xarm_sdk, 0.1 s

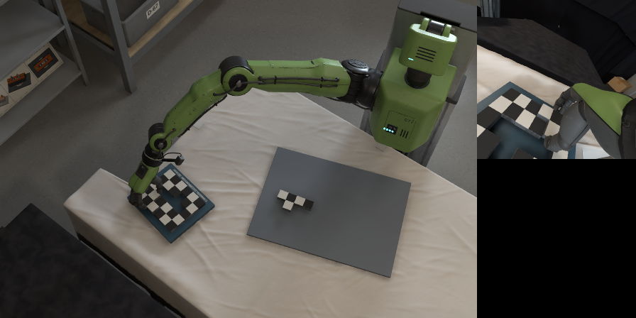R 534 -618 40, 2 11 -99, 93 -36 -2, 51, tips 15 13 124, 24 78 125, 6 78 125, -10 43 56. Base. Camera 1220 29 1753, -46 -23 -86, -42 91 -1
arm.set_servo_cartesian([534.3, -618.0, 39.9, -178.8, -6.3, 68.5])
arm.set_gripper_position(447)
arm.move_thumb(15.2, 12.5, 124.3)
arm.move_index(23.9, 78.0, 125.3)
arm.move_middle(5.8, 78.0, 125.1)
arm.move_ring(-9.9, 43.2, 55.8)
base.move(0.0, 0.0, 0.0)

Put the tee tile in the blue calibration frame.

arm.set_servo_cartesian([533.7, -617.4, 39.3, -178.8, -6.2, 68.5])
arm.set_gripper_position(319)
arm.move_thumb(15.8, 28.4, 122.3)
arm.move_index(23.9, 70.9, 124.4)
arm.move_middle(6.0, 70.7, 123.2)
arm.move_ring(-9.9, 43.3, 55.8)
